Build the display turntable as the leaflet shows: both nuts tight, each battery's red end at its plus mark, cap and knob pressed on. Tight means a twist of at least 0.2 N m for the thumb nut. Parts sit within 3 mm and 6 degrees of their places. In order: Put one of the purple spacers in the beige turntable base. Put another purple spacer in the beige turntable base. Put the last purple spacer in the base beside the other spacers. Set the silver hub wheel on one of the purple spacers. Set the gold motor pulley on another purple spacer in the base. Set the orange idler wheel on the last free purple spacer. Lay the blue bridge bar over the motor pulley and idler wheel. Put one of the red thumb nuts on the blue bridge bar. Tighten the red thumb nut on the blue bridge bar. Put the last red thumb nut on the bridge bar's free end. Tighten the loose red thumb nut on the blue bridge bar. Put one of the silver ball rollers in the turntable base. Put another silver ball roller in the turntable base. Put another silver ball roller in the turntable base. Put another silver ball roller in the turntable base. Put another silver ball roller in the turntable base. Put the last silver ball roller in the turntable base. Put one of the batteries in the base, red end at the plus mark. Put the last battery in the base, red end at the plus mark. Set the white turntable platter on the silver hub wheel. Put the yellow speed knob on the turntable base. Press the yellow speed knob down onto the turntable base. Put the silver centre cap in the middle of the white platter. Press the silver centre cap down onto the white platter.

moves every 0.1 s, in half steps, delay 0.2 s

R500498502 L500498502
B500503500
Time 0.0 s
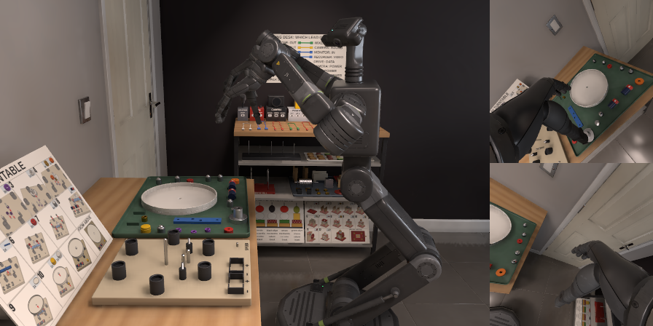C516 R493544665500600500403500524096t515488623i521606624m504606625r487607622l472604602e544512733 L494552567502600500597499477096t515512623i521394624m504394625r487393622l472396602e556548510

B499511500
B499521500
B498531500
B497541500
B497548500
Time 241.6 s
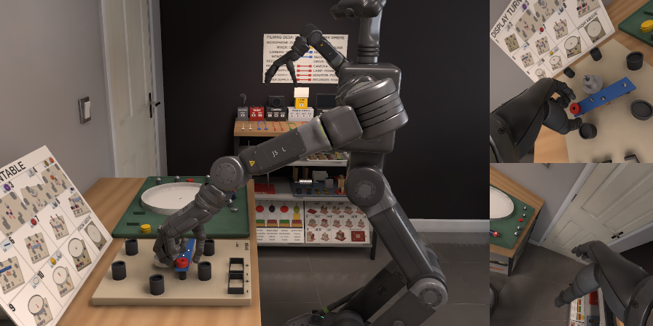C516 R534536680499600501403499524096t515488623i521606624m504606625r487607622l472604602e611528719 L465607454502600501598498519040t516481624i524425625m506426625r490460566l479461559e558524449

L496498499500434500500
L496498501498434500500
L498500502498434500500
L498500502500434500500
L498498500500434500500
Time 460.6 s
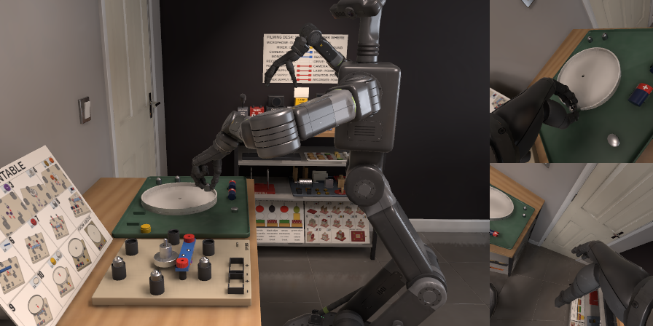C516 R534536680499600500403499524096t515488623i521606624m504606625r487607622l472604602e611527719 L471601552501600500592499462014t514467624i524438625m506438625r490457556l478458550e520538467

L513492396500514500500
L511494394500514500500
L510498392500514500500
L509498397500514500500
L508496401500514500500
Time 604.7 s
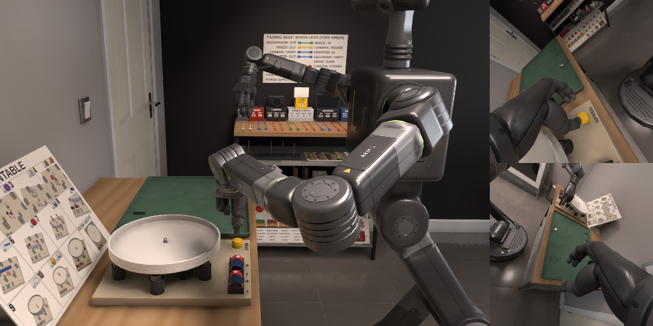C516 R501559642499600500467500406036t515521624i524572625m506572625r490540566l479539560e576531652 L493607499501600498501498400038t514480624i524426625m507427625r490459566l479461559e528560409

L492500597
L492498597
L494500599
L496504596
L496502596e469502587
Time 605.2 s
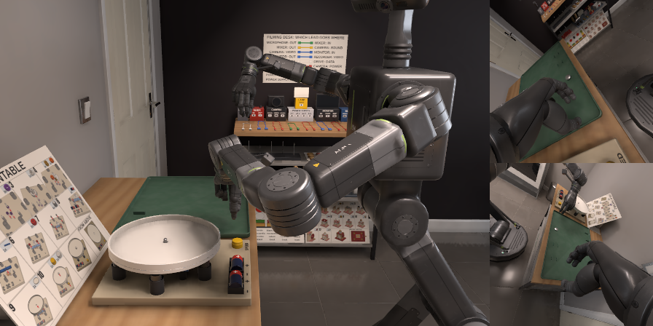C516 R501559643500600500467500406036t515521624i524572625m506572625r490540566l479539560e576531652 L490607525502600498501498400038t514480624i524426625m507426625r490459566l479461559e516563430

L496502590
L497504582
L499508569
L500512553
L501514540
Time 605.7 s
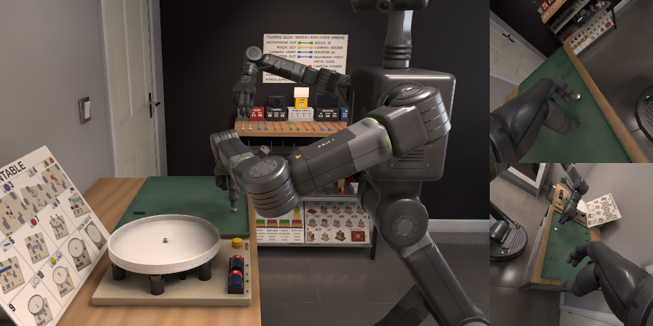C516 R501559643500600500467500406036t515521624i524572625m506572625r490540566l479539560e576531652 L489609548502600498501498400038t514480624i524426625m507426625r490459566l479461559e511564451

L502514534
L501512528
L502508520
L502504512
hold
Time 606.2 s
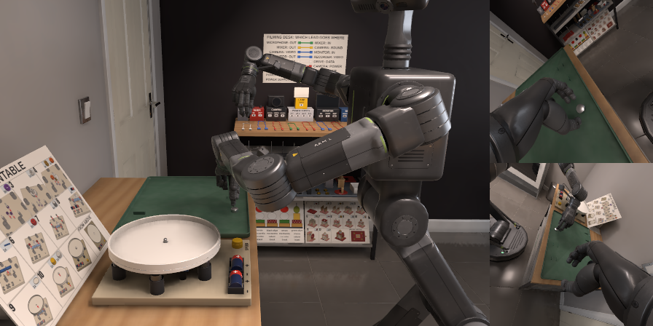C516 R501559643500600500467500406036t515521624i524572625m506572625r490540566l479539560e576531652 L489613557501600498501498400038t514480624i524426625m507426625r490459566l479461559e511565460

hold
hold
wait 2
Lt500503501i499495501m499504498
Lt500513502i497485502m499517488
Lt501524501i494475501m499529468
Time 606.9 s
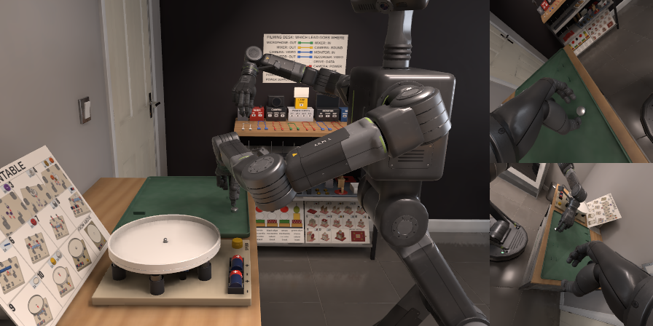C516 R501559643500600500467499406036t515521624i524572625m506572625r490540566l479539560e576531652 L489613558501600498501498400039t514480624i524426625m506427625r490459566l479461559e511565460

Lt501526498i493476498m500523459
Lt500519497i494485496m501510466
Lm501502485
Lm500501494
Lm500500497
